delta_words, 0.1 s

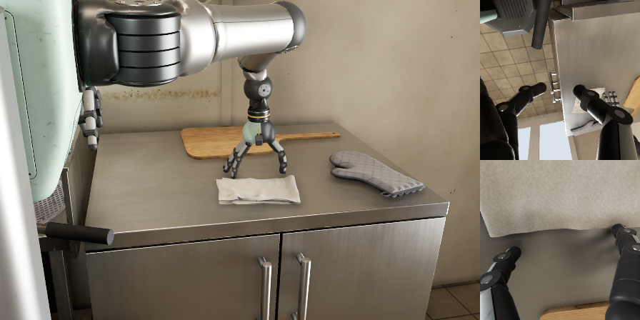R 67 500 1199, 5 100 0, -100 5 -3, 126, tips 0 -64 145, 23 74 147, 0 94 136, -23 95 135. L -275 272 851, 18 97 17, -6 -16 99, 36, tips 0 28 145, 23 -102 130, 0 -26 147, -23 -103 129. Camera 521, 1 37 93, 100 -2 0

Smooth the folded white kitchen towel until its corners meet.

R left 2 down 1 tipaway 0 close 1i500500500m500500500r500499500 L right 0 open 1t500500500i500499499m500500500r500500500
